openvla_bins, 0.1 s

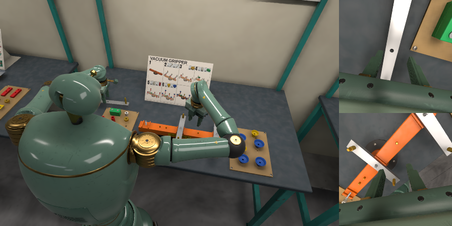R 129 41 1103, -3 69 72, 72 51 -46, 45. L -417 -97 1414, -2 70 71, -12 71 -70, 52. Base. Camera 1019, 3 -69 -72

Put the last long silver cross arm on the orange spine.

128 128 128 128 128 128 104 128 128 128 128 128 128 121 128 128 128
